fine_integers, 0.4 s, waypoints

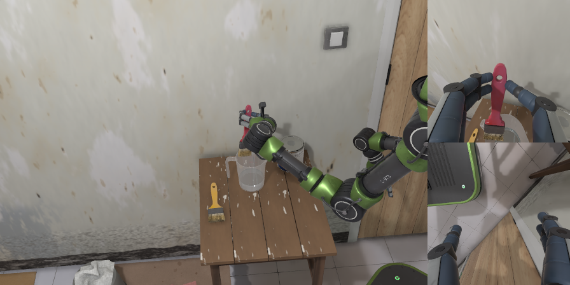R 363 -221 629, 0 0 -100, 100 0 0, 126, tips 0 -75 146, 12 74 147, -12 74 147. L 733 133 1056, 88 -41 -25, -46 -86 -23, 19, tips 0 19 144, 12 -17 146, -12 -18 146. Camera -145 1138 2058, 56 -52 -64, -73 -68 -9
36340,-22073,62934,-22205,-22205,27,12610,0,-7484,14559,1152,7361,14675,-1151,7361,14675,73334,13324,105627,22605,-7945,18413,1929,0,1884,14406,1151,-1742,14556,-1152,-1768,14592

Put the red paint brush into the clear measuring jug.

36329,-22072,62943,-22209,-22209,13,12610,0,-7483,14560,1152,7360,14675,-1151,7360,14675,75583,12942,105375,23343,-4282,17335,469,0,-425,13402,1152,89,13813,-1152,408,13612
